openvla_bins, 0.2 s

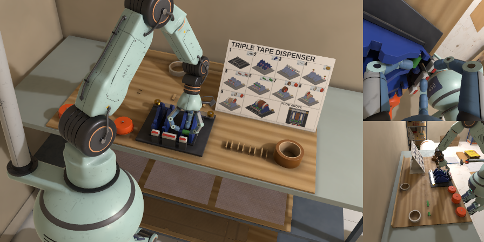R 14 36 1337, -15 93 33, -22 30 -93, 46, tips 0 -31 133, 27 15 133, -27 16 133. Base. Camera 1035, 3 -72 -69

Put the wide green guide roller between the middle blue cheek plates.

128 114 116 128 128 128 83 128 128 128 128 128 128 128 128 128 128 128 128
